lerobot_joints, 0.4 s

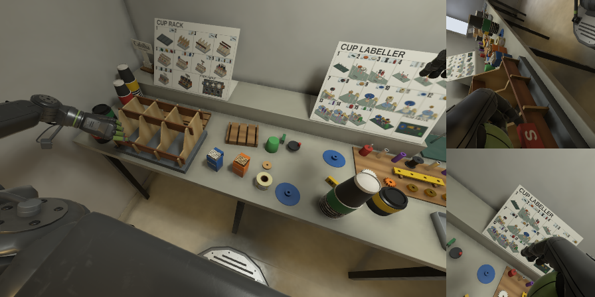R joints 93 47 -46 105 -109 112 -134, 475 -240 433, 0 0 -100, 100 0 0, 96, tips 15 -12 123, 21 106 124, 4 106 125, -13 107 122, -28 104 102. L joints 46 92 -73 71 152 -66 -145, 373 554 99, 50 -1 -87, 0 100 0, 22, tips 14 -21 124, 14 -71 125, 6 -45 63, -10 -43 56, -22 -41 51. Torso joints 419. Base. Head 20 52. Camera 92 28 600, 58 21 -79, 34 -94 0
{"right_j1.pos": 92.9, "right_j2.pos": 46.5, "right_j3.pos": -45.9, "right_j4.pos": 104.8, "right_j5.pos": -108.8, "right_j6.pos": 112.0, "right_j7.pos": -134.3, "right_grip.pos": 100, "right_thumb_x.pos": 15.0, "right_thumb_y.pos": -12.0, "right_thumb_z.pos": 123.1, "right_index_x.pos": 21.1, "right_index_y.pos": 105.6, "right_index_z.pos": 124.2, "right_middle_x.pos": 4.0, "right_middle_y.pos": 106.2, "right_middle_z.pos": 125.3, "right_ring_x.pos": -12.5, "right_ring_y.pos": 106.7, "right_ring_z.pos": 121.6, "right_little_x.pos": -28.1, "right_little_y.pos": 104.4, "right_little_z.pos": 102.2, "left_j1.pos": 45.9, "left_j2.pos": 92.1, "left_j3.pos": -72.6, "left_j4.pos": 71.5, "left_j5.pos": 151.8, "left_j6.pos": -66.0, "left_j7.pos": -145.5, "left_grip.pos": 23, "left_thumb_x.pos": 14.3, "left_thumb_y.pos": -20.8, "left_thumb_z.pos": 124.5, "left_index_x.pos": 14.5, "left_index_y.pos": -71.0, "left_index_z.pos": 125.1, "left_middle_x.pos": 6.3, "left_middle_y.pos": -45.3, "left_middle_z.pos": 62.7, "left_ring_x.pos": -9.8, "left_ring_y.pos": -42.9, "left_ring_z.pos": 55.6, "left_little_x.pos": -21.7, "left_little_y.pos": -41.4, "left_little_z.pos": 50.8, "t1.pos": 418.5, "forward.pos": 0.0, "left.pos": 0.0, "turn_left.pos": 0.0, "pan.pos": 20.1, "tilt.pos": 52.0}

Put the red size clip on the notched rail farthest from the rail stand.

{"right_j1.pos": 92.9, "right_j2.pos": 46.5, "right_j3.pos": -45.9, "right_j4.pos": 104.8, "right_j5.pos": -108.8, "right_j6.pos": 112.0, "right_j7.pos": -134.3, "right_grip.pos": 100, "right_thumb_x.pos": 14.9, "right_thumb_y.pos": -11.9, "right_thumb_z.pos": 123.1, "right_index_x.pos": 21.1, "right_index_y.pos": 105.6, "right_index_z.pos": 124.2, "right_middle_x.pos": 3.9, "right_middle_y.pos": 106.2, "right_middle_z.pos": 125.3, "right_ring_x.pos": -12.6, "right_ring_y.pos": 106.7, "right_ring_z.pos": 121.6, "right_little_x.pos": -28.2, "right_little_y.pos": 104.3, "right_little_z.pos": 102.2, "left_j1.pos": 45.9, "left_j2.pos": 92.1, "left_j3.pos": -72.6, "left_j4.pos": 71.5, "left_j5.pos": 151.8, "left_j6.pos": -66.0, "left_j7.pos": -145.5, "left_grip.pos": 33, "left_thumb_x.pos": 14.2, "left_thumb_y.pos": -13.6, "left_thumb_z.pos": 124.6, "left_index_x.pos": 14.4, "left_index_y.pos": -79.3, "left_index_z.pos": 125.3, "left_middle_x.pos": 6.3, "left_middle_y.pos": -44.3, "left_middle_z.pos": 65.7, "left_ring_x.pos": -9.8, "left_ring_y.pos": -41.9, "left_ring_z.pos": 57.5, "left_little_x.pos": -21.3, "left_little_y.pos": -41.1, "left_little_z.pos": 51.3, "t1.pos": 418.5, "forward.pos": 0.1, "left.pos": 0.1, "turn_left.pos": 0.0, "pan.pos": 20.0, "tilt.pos": 52.0}
